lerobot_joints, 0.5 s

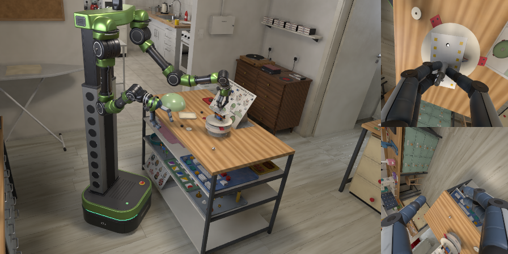R joints 27 -10 141 26 -55 154, 505 -361 325, 62 -12 -78, -78 -1 -62, 72, tips 0 -45 145, 12 44 147, -12 44 147. L joints 1 40 67 -25 -89 -129, 707 265 210, -11 -13 -99, 55 82 -17, 3, tips 0 10 144, 12 -12 147, -12 -7 145. Torso joints 717. Base. Camera 1010 -1755 1093, -22 86 -47, 95 29 9
{"right_j1.pos": 26.6, "right_j2.pos": -10.5, "right_j3.pos": 140.6, "right_j4.pos": 26.1, "right_j5.pos": -55.0, "right_j6.pos": 154.3, "right_grip.pos": 57, "right_thumb_x.pos": 0.0, "right_thumb_y.pos": -45.0, "right_thumb_z.pos": 145.1, "right_index_x.pos": 11.5, "right_index_y.pos": 44.1, "right_index_z.pos": 146.6, "right_middle_x.pos": -11.5, "right_middle_y.pos": 44.4, "right_middle_z.pos": 146.8, "left_j1.pos": 1.4, "left_j2.pos": 40.3, "left_j3.pos": 67.1, "left_j4.pos": -24.9, "left_j5.pos": -89.3, "left_j6.pos": -129.5, "left_grip.pos": 2, "left_thumb_x.pos": 0.0, "left_thumb_y.pos": 10.1, "left_thumb_z.pos": 144.0, "left_index_x.pos": 11.5, "left_index_y.pos": -12.4, "left_index_z.pos": 146.6, "left_middle_x.pos": -11.5, "left_middle_y.pos": -7.0, "left_middle_z.pos": 144.8, "t1.pos": 717.0, "forward.pos": 0.0, "left.pos": 0.0, "turn_left.pos": 0.0}

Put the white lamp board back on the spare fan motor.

{"right_j1.pos": 26.7, "right_j2.pos": -10.5, "right_j3.pos": 140.6, "right_j4.pos": 26.1, "right_j5.pos": -55.0, "right_j6.pos": 154.3, "right_grip.pos": 58, "right_thumb_x.pos": 0.0, "right_thumb_y.pos": -45.0, "right_thumb_z.pos": 145.2, "right_index_x.pos": 11.5, "right_index_y.pos": 44.2, "right_index_z.pos": 146.5, "right_middle_x.pos": -11.5, "right_middle_y.pos": 44.8, "right_middle_z.pos": 146.8, "left_j1.pos": 1.5, "left_j2.pos": 40.1, "left_j3.pos": 66.3, "left_j4.pos": -24.9, "left_j5.pos": -88.4, "left_j6.pos": -129.1, "left_grip.pos": 0, "left_thumb_x.pos": 0.0, "left_thumb_y.pos": -1.0, "left_thumb_z.pos": 139.0, "left_index_x.pos": 11.5, "left_index_y.pos": 4.6, "left_index_z.pos": 138.6, "left_middle_x.pos": -11.5, "left_middle_y.pos": -4.8, "left_middle_z.pos": 143.8, "t1.pos": 717.1, "forward.pos": -0.1, "left.pos": -0.1, "turn_left.pos": 0.0}
